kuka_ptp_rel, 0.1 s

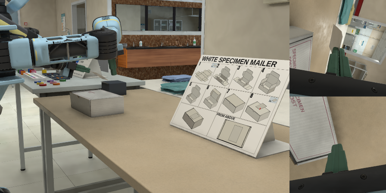R joints 125 12 -78 78 83 -100 -24, 585 -32 177, 16 0 -99, 99 -1 16, 0. L joints 134 39 -112 139 15 -91 18, 532 140 176, 95 -2 -30, 30 -1 95, 0. Torso joints 347. Base. Camera -129 -1355 331, 55 82 -17, 83 -55 0

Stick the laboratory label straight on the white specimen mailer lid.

R: PTP_REL {A1 0.26, A2 0.05, A3 0.48, A4 0.34, A5 1.04, A6 -0.84, A7 0.71}
R: GRIP(0.2)
L: PTP_REL {A1 0.18, A2 -2.84, A3 0.98, A4 0.33, A5 1.84, A6 -2.68, A7 1.19}
L: GRIP(4.1)
SET_torso({t1 -2.7})
